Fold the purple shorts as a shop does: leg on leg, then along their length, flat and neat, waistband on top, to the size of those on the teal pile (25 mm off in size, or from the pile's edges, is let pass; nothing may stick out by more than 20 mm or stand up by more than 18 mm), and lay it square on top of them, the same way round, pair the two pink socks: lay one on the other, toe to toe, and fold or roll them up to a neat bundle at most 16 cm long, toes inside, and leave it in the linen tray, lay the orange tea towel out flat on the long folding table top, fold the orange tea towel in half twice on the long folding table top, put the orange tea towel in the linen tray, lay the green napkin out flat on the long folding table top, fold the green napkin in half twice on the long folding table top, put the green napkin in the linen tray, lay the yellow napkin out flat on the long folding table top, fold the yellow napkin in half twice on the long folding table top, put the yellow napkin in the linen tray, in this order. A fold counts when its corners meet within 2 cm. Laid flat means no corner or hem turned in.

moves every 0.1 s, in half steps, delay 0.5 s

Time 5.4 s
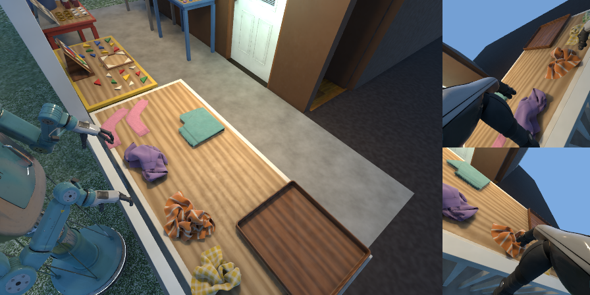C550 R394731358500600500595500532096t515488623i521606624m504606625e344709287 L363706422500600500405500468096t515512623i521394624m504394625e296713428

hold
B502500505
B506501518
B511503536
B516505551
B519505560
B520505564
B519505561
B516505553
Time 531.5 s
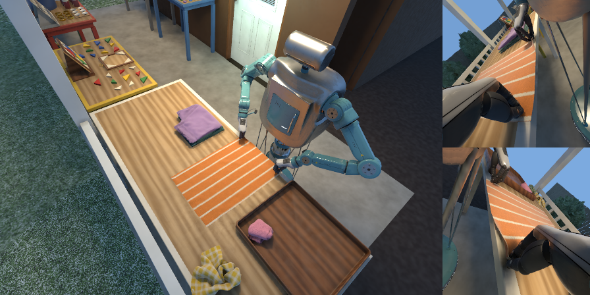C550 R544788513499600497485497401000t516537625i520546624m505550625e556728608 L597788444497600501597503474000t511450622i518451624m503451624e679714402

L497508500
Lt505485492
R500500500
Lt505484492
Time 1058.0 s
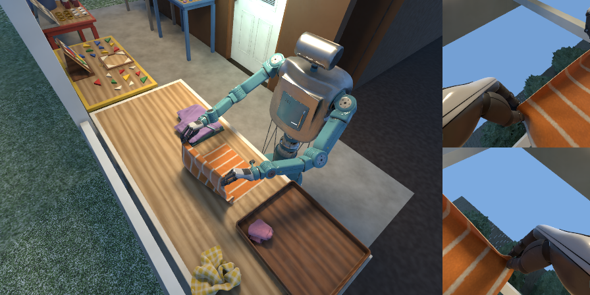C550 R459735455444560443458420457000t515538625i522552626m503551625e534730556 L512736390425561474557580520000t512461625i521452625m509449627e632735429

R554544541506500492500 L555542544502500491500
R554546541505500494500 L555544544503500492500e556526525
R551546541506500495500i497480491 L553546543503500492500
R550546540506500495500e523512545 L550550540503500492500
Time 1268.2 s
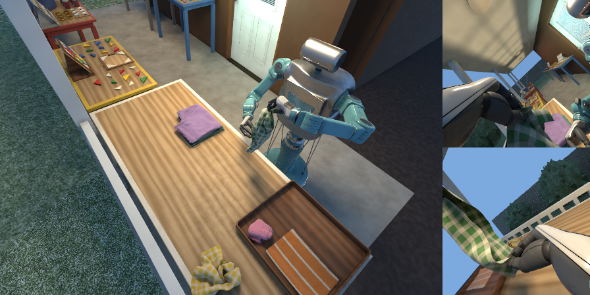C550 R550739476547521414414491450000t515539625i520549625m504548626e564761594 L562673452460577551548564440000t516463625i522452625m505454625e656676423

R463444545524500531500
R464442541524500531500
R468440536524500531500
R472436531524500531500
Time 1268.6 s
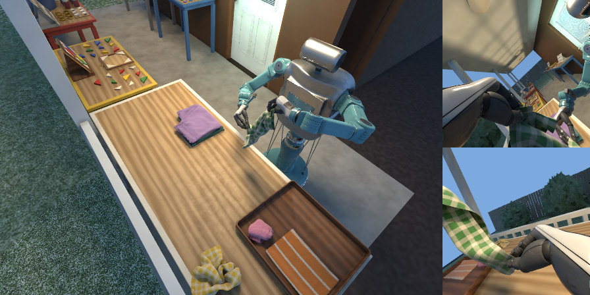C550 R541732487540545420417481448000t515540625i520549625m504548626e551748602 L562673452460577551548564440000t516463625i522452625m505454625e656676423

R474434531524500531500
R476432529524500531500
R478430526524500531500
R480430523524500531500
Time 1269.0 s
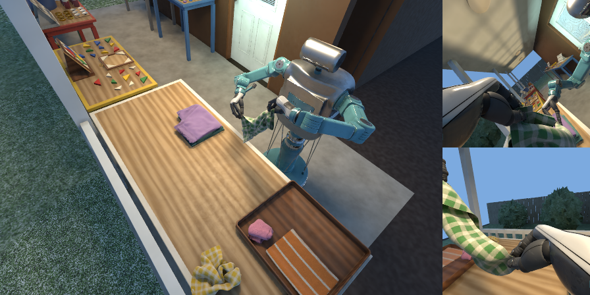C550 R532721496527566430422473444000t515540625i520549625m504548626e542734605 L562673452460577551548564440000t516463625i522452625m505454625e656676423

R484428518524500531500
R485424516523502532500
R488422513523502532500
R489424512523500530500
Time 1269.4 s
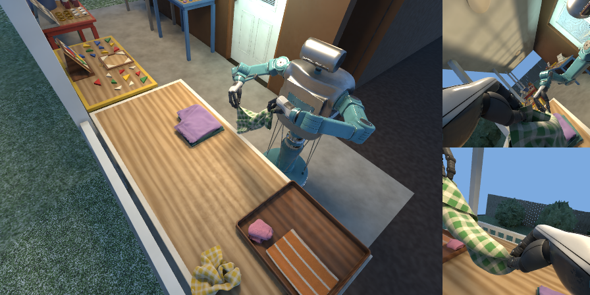C550 R527708503510582443428466439000t515540625i520549625m504548626e535720603 L562673452460577551548564440000t516463625i522452625m505454625e656676423

R491438506518500523500
R494456501512500517500
R497478500
R500492500503500502500
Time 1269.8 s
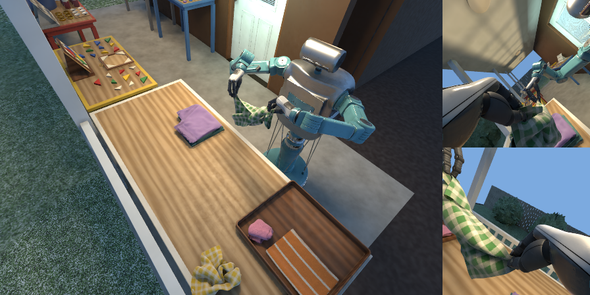C550 R522693507490590458436462433000t515540625i520549625m504548626e531707595 L562673452460577551548564440000t516463625i522452625m505454625e656676423

hold
hold
hold
hold
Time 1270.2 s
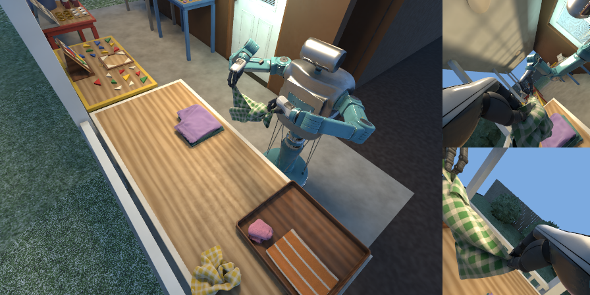C550 R520681509476592469442461429000t515540625i520549625m504548626e530698590 L562673452460577551548564440000t516463625i522452625m505454625e656676423

hold
hold
Lm500497500
hold
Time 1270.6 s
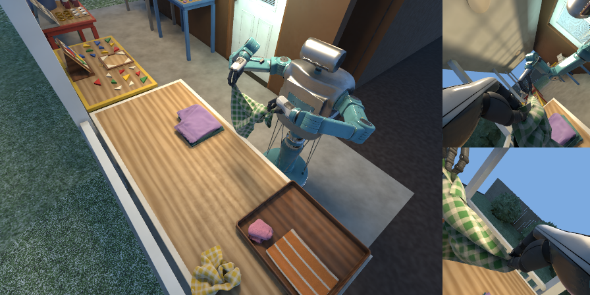C550 R520681509476592470442461428000t515540625i520549625m504548626e530698590 L562673452460577551548564440000t516463625i522452625m505454625e656676423

Lm500497500
Lm500497500
Lm500497500
Lm500497500
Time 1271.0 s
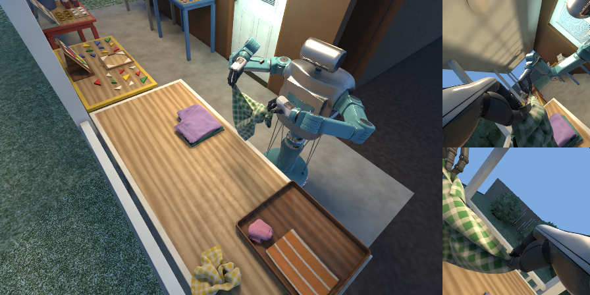C550 R520681509476592470442461428000t515540625i520549625m504548626e530698590 L562673452460577551548564440000t516463625i522452625m505454625e656676423

Lm500497500
Lm500497500
Lm500497500
Lm500497500
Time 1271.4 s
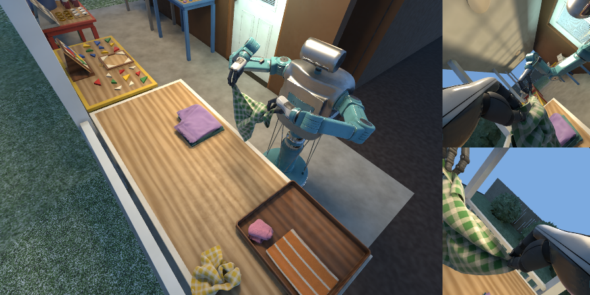C550 R520681509476592470442461428000t515540625i520549625m504548626e530698590 L562673452460577551548564440000t515462625i522452625m504449625e656676423

Lm500497500
Lm500497500
Lm500497500
Lm500497499
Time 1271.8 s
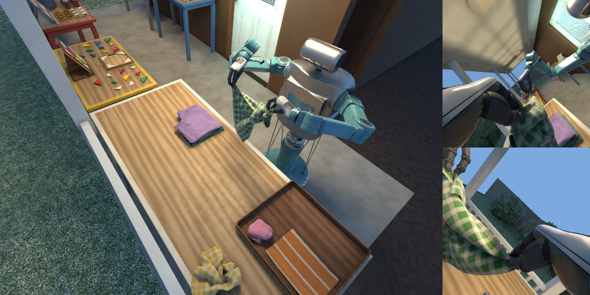C550 R520681509476592470442461428000t515540625i520549625m504548626e530698590 L562673452460577551548564440000t514461625i522452625m504445625e656676423

Lm500497499
Lm500497499
Lm500496500
Lm500495501
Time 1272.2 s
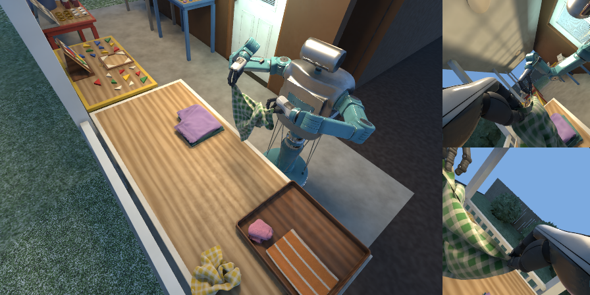C550 R520681509476592470442461428000t515540625i520549625m504548626e530698590 L562673452460577551548564440000t513460625i522453625m504441625e656676423

Lm500495501
Lm500495501
Lm500495500
Lm500495500
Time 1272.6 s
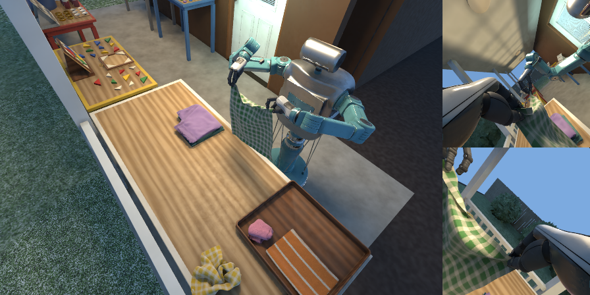C550 R520681509476592470442461428000t515540625i520549625m504548626e530698590 L562673452460577551548564440000t512460625i522453625m504438624e656676423

Lm500495500
Lm500495501
Lm500495501
Lm500495501
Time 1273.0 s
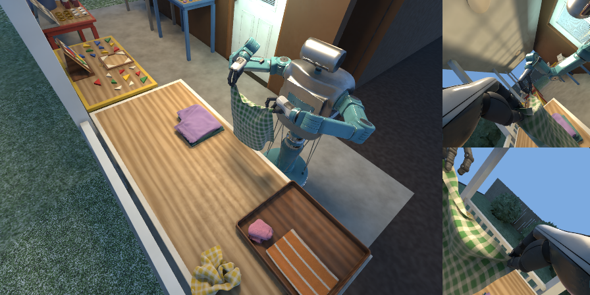C550 R520681509476592470442461428000t515540625i520549625m504548626e530698590 L562673452460577551548564440002t512460625i522453625m504432625e656676423

Lm500495500
Lm500496500
Lm500496500
Lm500495500
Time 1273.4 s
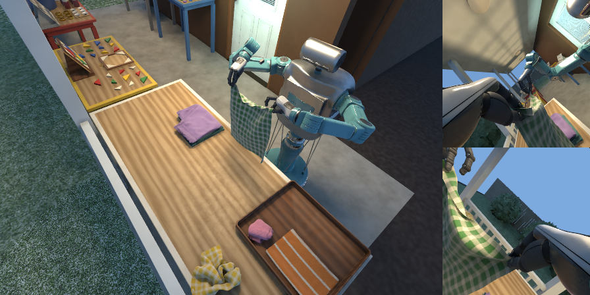C550 R520681509476592470442461428000t515540625i520549625m504548626e530698590 L562673452460577551548564440005t512459624i522453625m504425625e656676423

hold
Lm500496500
hold
hold
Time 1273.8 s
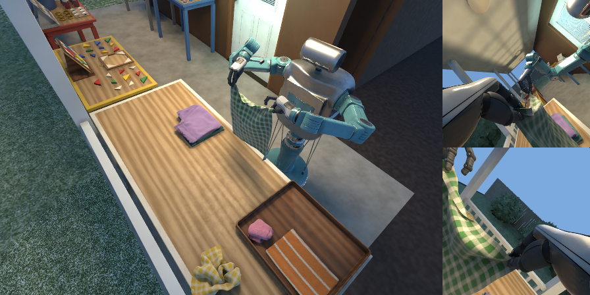C550 R520681509476592470442461428000t515540625i520549625m504548626e530698590 L562673452460577551548564440008t512459624i522453625m504419626e656676423

hold
hold
hold
hold
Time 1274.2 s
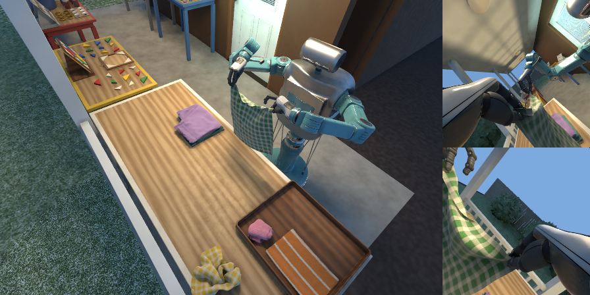C550 R520681509476592470442461428000t515540625i520549625m504548626e530698590 L562673452460577551548564440011t512459624i522453625m504414626e656676423

hold
hold
hold
hold
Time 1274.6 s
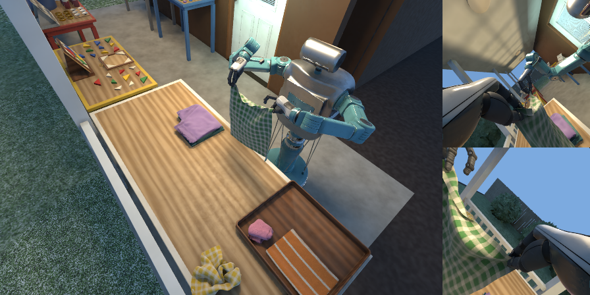C550 R520681509476592470442461428000t515540625i520549625m504548626e530698590 L562673452460577551548564440011t512459624i522453625m504414626e656676423

hold
hold
Lm500505500
hold
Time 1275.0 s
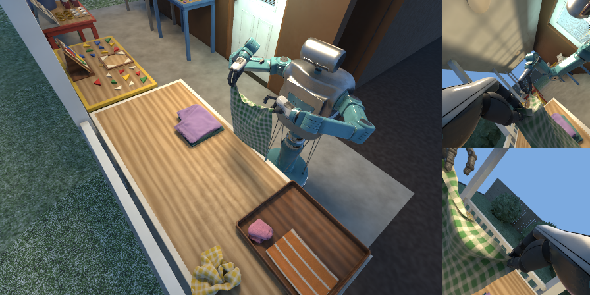C550 R520681509476592470442461428000t515540625i520549625m504548626e530698590 L562673452460577551548564440011t512459624i522453625m504414626e656676423

Lm499505500
Lm499505500
Lm499505500
Lm500505500
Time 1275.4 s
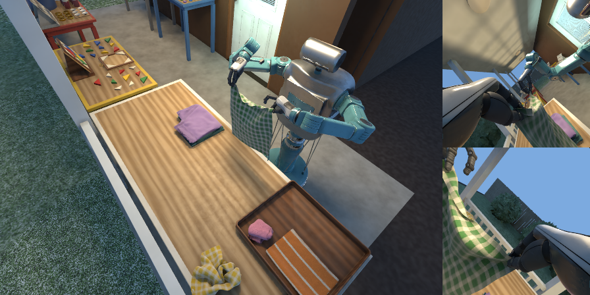C550 R520681509476592470442461428000t515540625i520549625m504548626e530698590 L562673452460577551548564440011t512459624i522453625m504414626e656676423

Lm500505500
Lm500505500
Lm500505500
Lm500505500
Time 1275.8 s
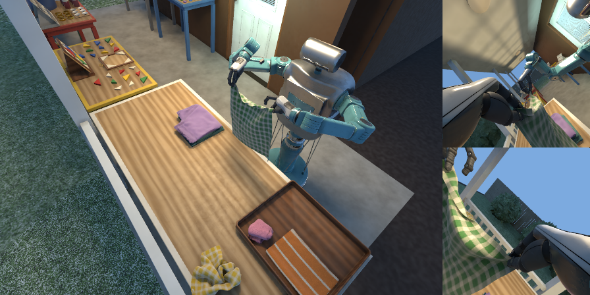C550 R520681509476592470442461428000t515540625i520549625m504548626e530698590 L562673452460577551548564440007t512459624i522453625m503421626e656676423

Lm500505499
Lm500505499
Lm501505499
Lm501505499
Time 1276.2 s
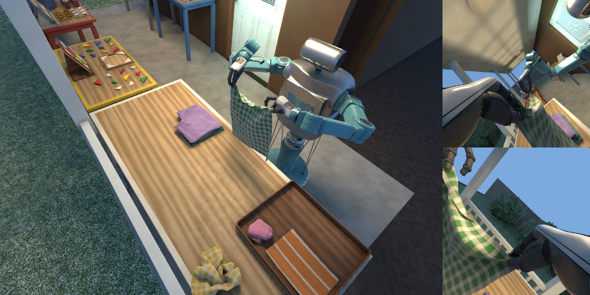C550 R520681509476592470442461428000t515540625i520549625m504548626e530698590 L562673452460577551548564440004t512459624i522453625m503427626e656676423

Lm500505499
Lm500505499
Lm500505499
Lm500505499
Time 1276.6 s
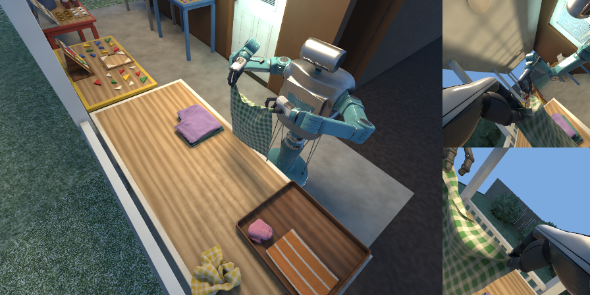C550 R520681509476592470442461428000t515540625i520549625m504548626e530698590 L562673452460577551548564440001t512459624i522453625m503433625e656676423

Lm500505499
R501500498 L501500498m500505499
R510502493 L512504494502498501500m501505498
R522506487499500502500 L525508486502494501500m501505498
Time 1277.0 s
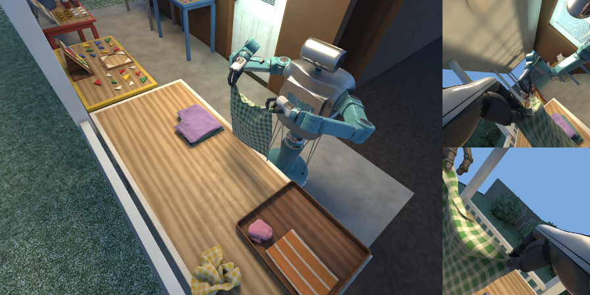C550 R520681509476592470442461428000t515540625i520549625m504548626e530698590 L562673452460577551548564440000t512459624i522453625m504440624e656676423

R537506478 L541512479502488501500m500505498
R546506472 L550514473500484503500m500505498
R550506473499500502500 L556516469500484503500m500505498
R550510473 L556518469503484502500
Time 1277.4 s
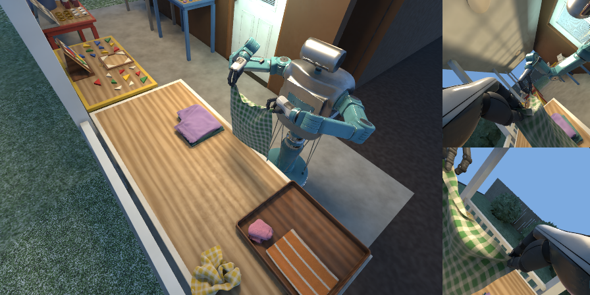C550 R520681509476592470442461428000t515540625i520549625m504548626e530698589 L563673451460577551548564440000t512459624i522453625m504445623e657676423

R549510472 L553516470503484502500
R550508470 L553516470502484501500
R551506469499500502500e504478468 L556516469502484501500
R551506469e505468476 L556516472502484501500
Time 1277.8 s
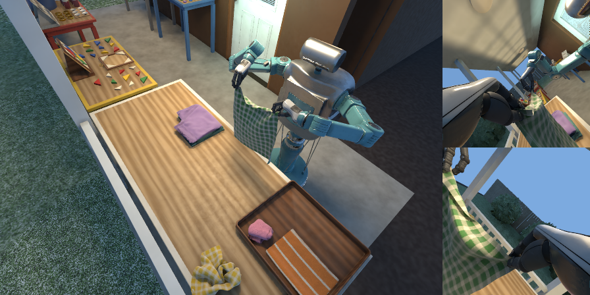C550 R528682504475592469442460429000t515540625i520549625m504548626e530697583 L571675447454575547552566445000t512459624i522453625m504447622e671679419

R550504470e505464476 L556518472500484503500
R549504472497500500500e508464476 L553518473500484503500
R548508469e509464474 L553518470503484502500e568514516
R548506469e512460474 L551512469503484502500
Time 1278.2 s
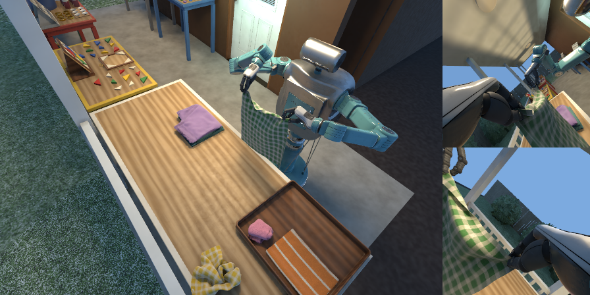C550 R539684498474591469443459429000t515540625i520549625m504548626e531695575 L582679440448574543557567453000t512459624i522453625m504447622e687683418

R550510470e514460471 L553514470502484501500
R550510470499500502500e516462469 L553518470502484501500
R549510472 L553518470502484501500e559526525
R548508473499498502500e519472464 L552516471502484501500
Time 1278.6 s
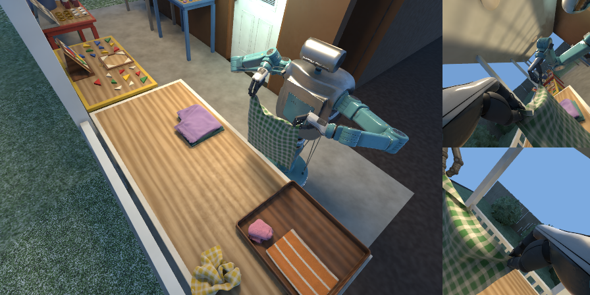C550 R549685491473591467443458430000t515540625i520549625m504548626e532687570 L593682434442572537561569461000t512459624i522453625m504447622e702687420

R538504479 L543512480500488503500
R528506486e513482482 L532512487502492501500
R514502491498500499500 L516504492
L506500499500498500500
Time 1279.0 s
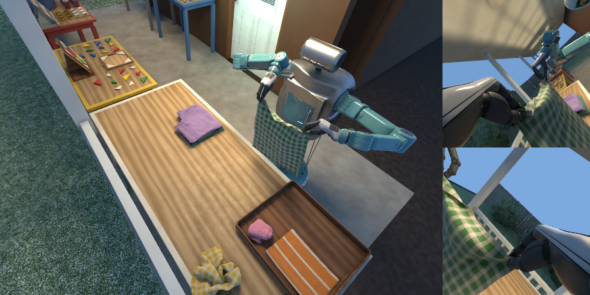C550 R559687485473590467443457430000t515540625i520549625m504548626e536679563 L604686427436571531564571469000t512459624i522453625m504447622e714692424

hold
hold
hold
hold
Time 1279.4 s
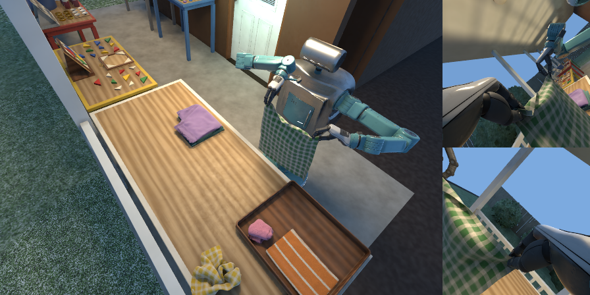C550 R567688481472590466444456430000t515540625i520549625m504548626e538675559 L612688423433570526565572475000t512459624i522453625m504447622e721695428

hold
hold
hold
hold
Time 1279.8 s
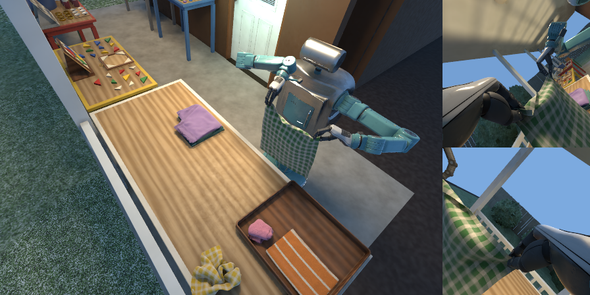C550 R567688481473590466444456430000t515540625i520549625m504548626e538675559 L613688423433569525565572476000t512459624i522453625m504447622e721696428

hold
hold
hold
hold
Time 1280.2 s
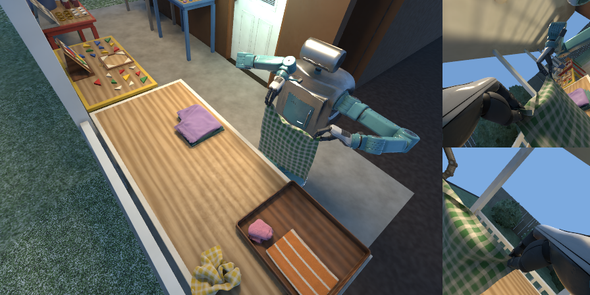C550 R567688481473590466444456430000t515540625i520549625m504548626e538675559 L613688423433570525565572476000t512459624i522453625m504447622e721696428

hold
hold
hold
hold
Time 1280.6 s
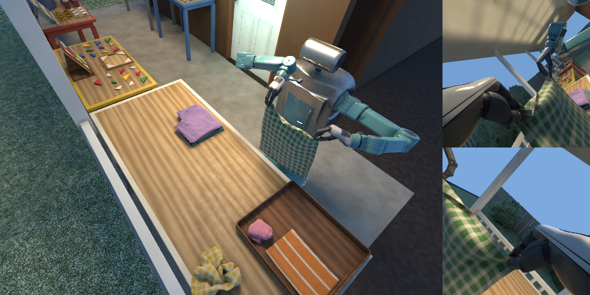C550 R567688481473590466444456430000t515540625i520549625m504548626e538675559 L612688423433570525565572476000t512459624i522453625m504447622e721696428

hold
hold
hold
hold
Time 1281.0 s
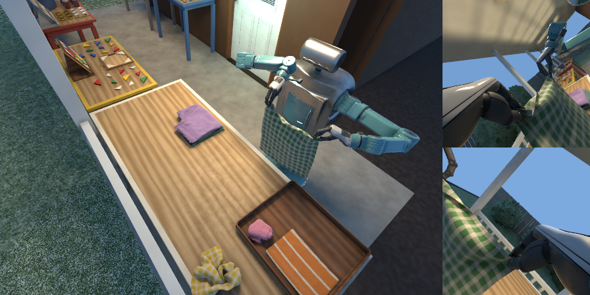C550 R567688481473590466444456430000t515540625i520549625m504548626e538675559 L612688423433570525565572476000t512459624i522453625m504447622e721696428

hold
hold
hold
hold
